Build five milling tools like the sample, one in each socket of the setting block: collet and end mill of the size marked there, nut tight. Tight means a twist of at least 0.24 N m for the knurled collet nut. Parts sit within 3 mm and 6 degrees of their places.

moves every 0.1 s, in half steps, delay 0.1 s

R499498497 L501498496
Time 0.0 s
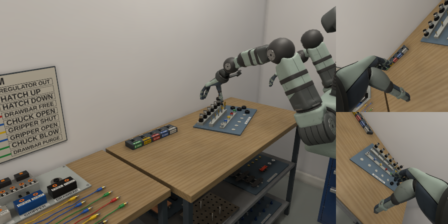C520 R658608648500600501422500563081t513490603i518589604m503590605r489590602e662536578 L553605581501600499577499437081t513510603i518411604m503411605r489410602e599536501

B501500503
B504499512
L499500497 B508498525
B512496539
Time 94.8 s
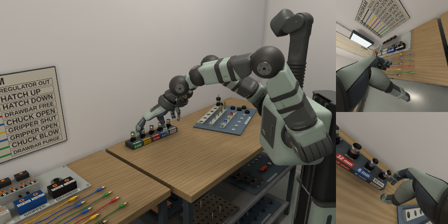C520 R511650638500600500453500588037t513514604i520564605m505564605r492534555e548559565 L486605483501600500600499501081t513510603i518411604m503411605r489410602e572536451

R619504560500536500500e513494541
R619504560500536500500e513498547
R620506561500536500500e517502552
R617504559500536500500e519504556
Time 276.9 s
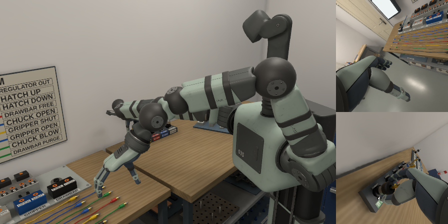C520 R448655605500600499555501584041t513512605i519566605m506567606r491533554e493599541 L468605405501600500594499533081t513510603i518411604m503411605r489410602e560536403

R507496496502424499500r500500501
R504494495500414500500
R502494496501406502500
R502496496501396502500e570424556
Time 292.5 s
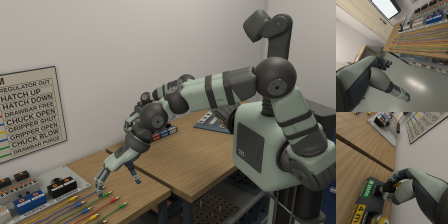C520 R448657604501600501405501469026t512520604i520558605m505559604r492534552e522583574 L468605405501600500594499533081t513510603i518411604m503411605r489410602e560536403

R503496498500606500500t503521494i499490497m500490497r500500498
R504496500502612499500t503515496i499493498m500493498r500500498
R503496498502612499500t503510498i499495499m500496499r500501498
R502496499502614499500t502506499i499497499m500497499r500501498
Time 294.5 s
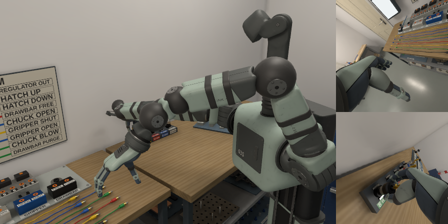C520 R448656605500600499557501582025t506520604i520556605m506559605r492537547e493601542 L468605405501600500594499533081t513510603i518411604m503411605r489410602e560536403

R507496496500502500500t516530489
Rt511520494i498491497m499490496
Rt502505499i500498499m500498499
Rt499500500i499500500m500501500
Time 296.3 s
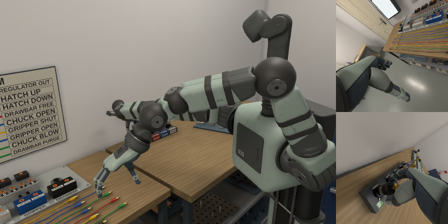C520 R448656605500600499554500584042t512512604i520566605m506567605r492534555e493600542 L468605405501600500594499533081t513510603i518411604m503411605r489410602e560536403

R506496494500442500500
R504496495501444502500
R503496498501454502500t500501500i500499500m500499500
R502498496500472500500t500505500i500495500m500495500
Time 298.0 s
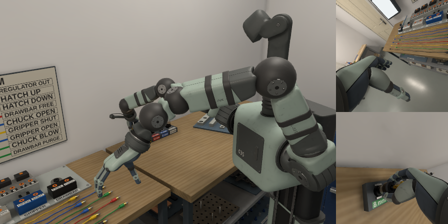C520 R448656605501600499519501598026t511520604i520558605m506560605r492534552e497582546 L468605405501600500594499533081t513510603i518411604m503411605r489410602e560536403

R507498500501548502500t507528489i498487496m499484494r500500498
R506496499501546502500t510528490r500500498
R510496496500534500500t512528490r500501498
R511496495499518498500t515528490m499483494
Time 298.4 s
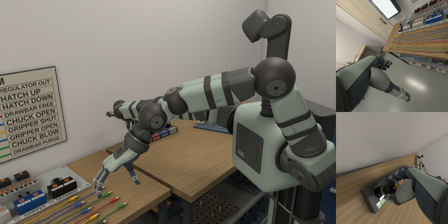C520 R447656605500600500553500585024t504521603i521555605m506560605r492534549e493603542 L468605405501600500594499533081t513510603i518411604m503411605r489410602e560536403

R511496495500508500500
R510496496500504500500t516528490r500501499
Rt517529489
hold
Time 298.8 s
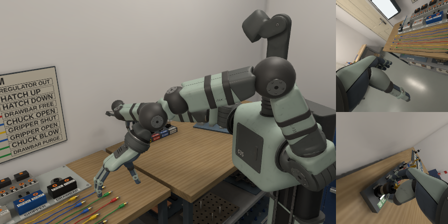C520 R447656605500600500556500583024t505521603i521556605m506560605r492535548e493604542 L468605405501600500594499533081t513510603i518411604m503411605r489410602e560536403

Rt513524492i497491497m499486495r500501499
Rt505509498i499496499m499495498r500501500
Rt499500500i500499500m500499500r500499500
Rt499499500i500501500m500501500r500499501
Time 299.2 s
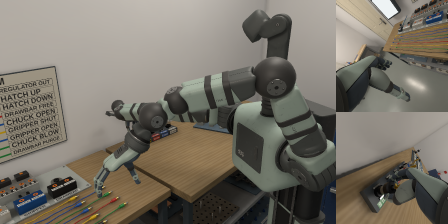C520 R447656605501600499556500583025t506520604i522556605m506561606r492536547e493604542 L468605405501600500594499533081t513510603i518411604m503411605r489410602e560536403

hold
Rt501500500i499501500m500501500
Rt501498500i499502500m500503500
Rt502493500i499506500m500506500r500499502
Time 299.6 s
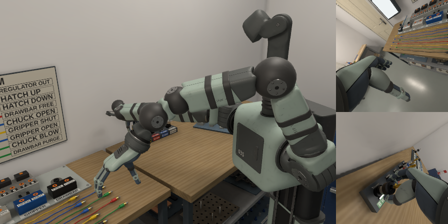C520 R448656605501600499557500582029t505518604i522559605m506562606r492535548e493604542 L468605405501600500594499533081t513510603i518411604m503411605r489410602e560536403

Rt505492500i499509500m500506500r500499504
Rt505495500i499506500m499503499r500499505
Rt504499500i499502500m499500499r500500505
Rt503501501
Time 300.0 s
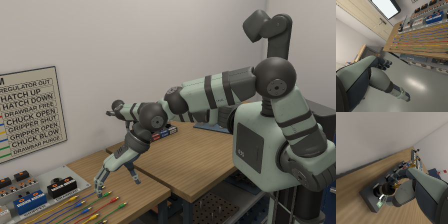C520 R448656605501600499557500582043t509511604i521566605m506568605r492534552e493604542 L468605405501600500594499533081t513510603i518411604m503411605r489410602e560536403

Rm500499500r500500502
hold
hold
hold
R505476497
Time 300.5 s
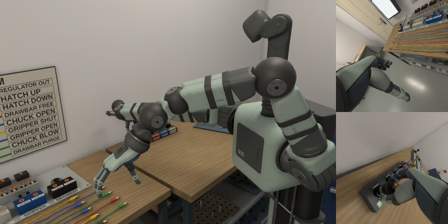C520 R448656605501600499557500582042t512512605i520566605m505566605r492534555e493604542 L468605405501600500594499533081t513510603i518411604m503411605r489410602e560536403

R505454497
R505426497
R506414499
R506426499
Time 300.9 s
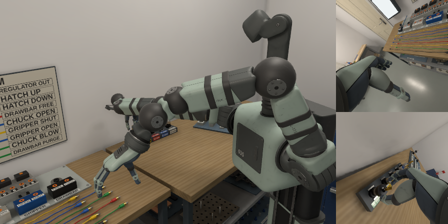C520 R448646605500600499557500582042t512512605i520566605m505566605r492534555e493599542 L468605405501600500594499533081t513510603i518411604m503411605r489410602e560536403

R506448499
R505474497
hold
hold
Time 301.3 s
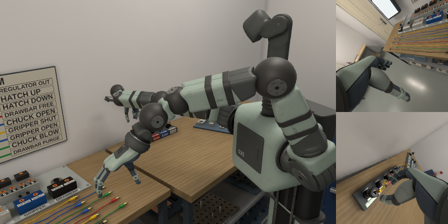C520 R448637605501600499557500582042t512512605i520566605m505566605r492534555e493593541 L468605405501600500594499533081t513510603i518411604m503411605r489410602e560536403

hold
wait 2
B497498495
B488493482
B476486464
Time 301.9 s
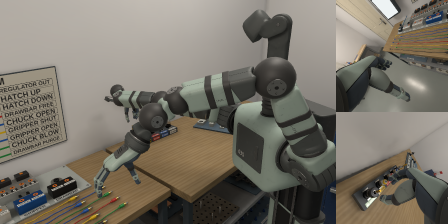C520 R449637605501600499557500582042t512512605i520566605m505566605r492534555e494593542 L468605406501600501594499533081t513510603i518411604m503411605r489410602e560536404

B464480448
B458476439
B457476438
B462478444
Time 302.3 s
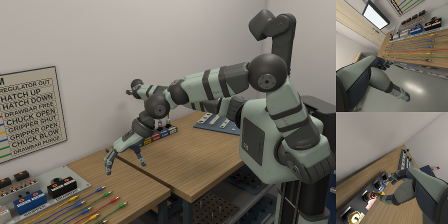C520 R478637635501600499568500573042t512512605i520566605m505566605r492534555e514592567 L471605435501600500598499520081t513510603i518411604m503411605r489410602e563535420

B470483457
B483490475
B492495487
B491490482
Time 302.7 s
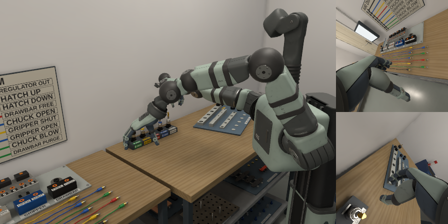C520 R511637660500600499577501564041t512512605i520566605m505566605r492534555e537593587 L478604463501600500600499507081t513510603i518411604m503411605r489410602e565536436

B481480465
B471470448
B466465438
B465465438
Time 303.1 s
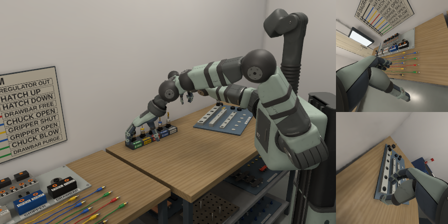C520 R531636675501600500582499557041t512512605i520566605m505566605r492534555e553593602 L480606481502600501600498498081t513510603i518411604m503411605r489410602e568535449

B468468444
B476476457
B488488477
hold
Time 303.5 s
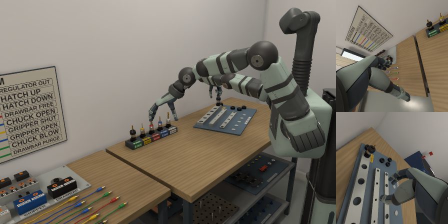C520 R577637703499600498590501543041t512512605i520566605m505566605r492534555e584592624 L496604520501600499598499482081t513510603i518411604m503411605r489410602e573536471

hold
hold
hold
hold
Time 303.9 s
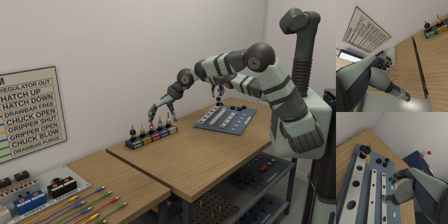C520 R578636702501600499591500542041t512512605i520566605m505566605r492534555e586593625 L494606519502600500598498481081t513510603i518411604m503411605r489410602e574536472

hold
hold
hold
hold
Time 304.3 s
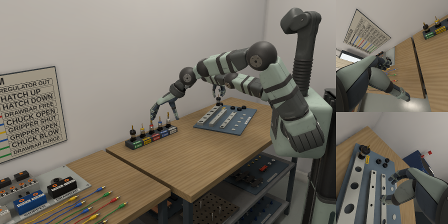C520 R580637703500600499591501542041t512512605i520566605m505566605r492534555e586593626 L496604521501600500598499481081t513510603i518411604m503411605r489410602e574536472

hold
R523508508499486502500t500499500i500501500m500501500
R542518520501472503500
R559524526500460500500
